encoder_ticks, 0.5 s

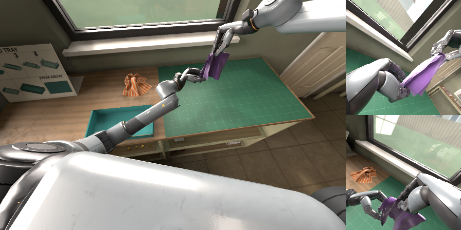R joints 118 62 -130 85 -17 32 155, 639 -87 1114, -15 27 -95, 86 51 1, 0, tips 16 34 124, 24 50 125, 6 51 126, -13 48 121. L joints 18 23 -41 101 6 -19 108, 610 -58 992, 20 -96 -19, -98 -21 2, 15, tips 17 -31 124, 25 -64 124, 6 -60 125, -14 -63 121. Torso joints 678. Base. Head 10 60. Camera 116 11 1416, 49 9 -87, 17 -98 0
3386,2752,568,3017,1860,2416,3812,0,16,34,124,24,50,125,6,51,126,-13,48,121,2256,2312,1580,3197,2121,1836,3273,15,17,-31,124,25,-64,124,6,-60,125,-14,-63,121,678,0,0,2048,2162,2731

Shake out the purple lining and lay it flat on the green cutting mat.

3386,2752,568,3017,1860,2416,3812,0,19,54,118,23,42,121,6,43,122,-13,47,121,2256,2312,1580,3197,2121,1836,3273,0,17,-39,124,25,-55,125,6,-49,125,-14,-56,121,678,0,0,2048,2160,2730
